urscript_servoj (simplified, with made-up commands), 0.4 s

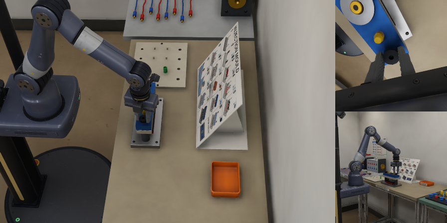R joints 15 29 92 0 59 89, 471 -107 143, 0 0 -100, 97 -24 0, 27. Torso joints 538. Base. Camera 698 -1220 1523, -8 64 -77, 100 8 -4
servoj([0.2544, 0.5127, 1.6012, -0.0017, 1.0315, 1.5620])
rq_move(192)
set_torso([0.538])
set_base([0.000, 0.000, 0.0000])

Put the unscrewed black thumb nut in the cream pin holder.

servoj([0.2516, 0.5120, 1.6005, -0.0062, 1.0318, 0.7200])
rq_move(215)
set_base([0.000, 0.000, -0.0001])
